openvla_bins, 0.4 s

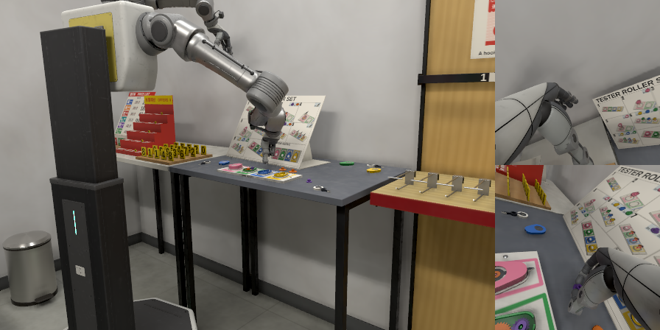R 74 -11 1699, -9 98 20, 1 -20 98, 3, tips 17 37 122, 18 64 124, 7 47 68, -11 45 61. L -117 -525 1896, 2 98 19, -51 18 -84, 104, tips 9 10 133, 25 -112 135, 7 -113 135, -11 -113 131. Base. Camera 1196, -3 -98 -19

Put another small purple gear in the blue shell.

128 124 127 128 127 128 1 128 128 128 128 128 128 128 128 128 128 128 128 128 128 128 128 128 128 255 128 128 128 128 128 128 128 128 128 128 128 128 128 128 128
